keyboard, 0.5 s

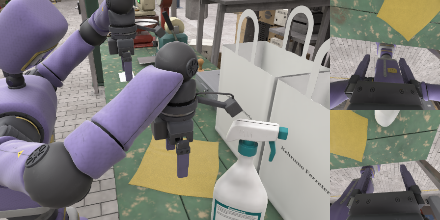R 14 310 379, 0 100 0, 24 0 -97, 68. L -108 253 673, 0 100 0, 24 0 -97, 68. Camera 509, -1 49 87, 100 2 0

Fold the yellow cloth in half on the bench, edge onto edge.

R> d17 f54 w33 i1 e7 l6 x17 L> d3 f58 w34 i1 e7 l5 x18
